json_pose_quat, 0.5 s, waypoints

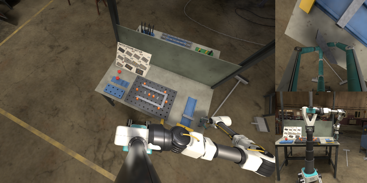R 191 -667 856, 0 0 -100, 97 -26 0, 12, tips 0 -4 197, 25 15 199, -4 1 198. Base. Camera 26 -8 2039, 36 4 -93, 11 -99 -1
{"arm": {"position": [0.191, -0.667, 0.856], "rotation": [0.001, -0.793, -0.609, 0.001], "gripper": 0.012, "thumb": [0.000, -0.004, 0.197], "index": [0.025, 0.015, 0.199], "middle": [-0.004, 0.001, 0.198]}, "base": [0.000, 0.000, 0.000]}

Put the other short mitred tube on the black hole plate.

{"arm": {"position": [0.191, -0.665, 0.865], "rotation": [-0.028, -0.794, -0.607, -0.008], "gripper": 0.052, "thumb": [0.000, 0.027, 0.181], "index": [-0.022, -0.013, 0.175], "middle": [0.038, -0.022, 0.169]}, "base": [0.000, -0.001, 0.000]}
